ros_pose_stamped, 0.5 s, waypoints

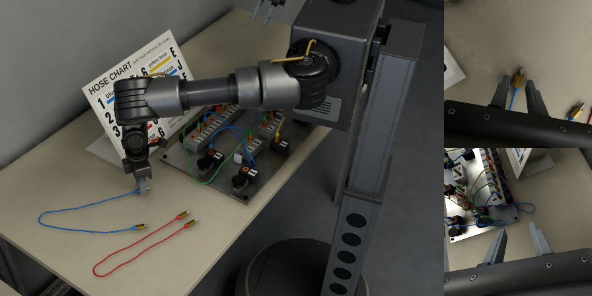R 384 -440 244, 20 54 -82, 94 -35 0, 40. L 515 278 24, 0 0 -100, -68 73 0, 28. Base. Camera -114 1291 1232, 26 -70 -67, -93 -36 1
right_pose: {position: {x: 0.3838, y: -0.4403, z: 0.2442}, orientation: {x: -0.783, y: -0.545, z: -0.246, w: 0.174}}
right_gripper: {position: 0.0404}
left_pose: {position: {x: 0.5152, y: 0.2779, z: 0.0243}, orientation: {x: 0.368, y: -0.930, z: -0.001, w: 0.001}}
left_gripper: {position: 0.0281}
base: {forward: 0.0000, left: 0.0000, turn_left: 0.000}

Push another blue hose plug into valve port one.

right_pose: {position: {x: 0.3837, y: -0.4404, z: 0.2442}, orientation: {x: -0.783, y: -0.545, z: -0.246, w: 0.174}}
left_pose: {position: {x: 0.5146, y: 0.2775, z: 0.0137}, orientation: {x: 0.368, y: -0.930, z: -0.001, w: 0.000}}
left_gripper: {position: 0.0001}
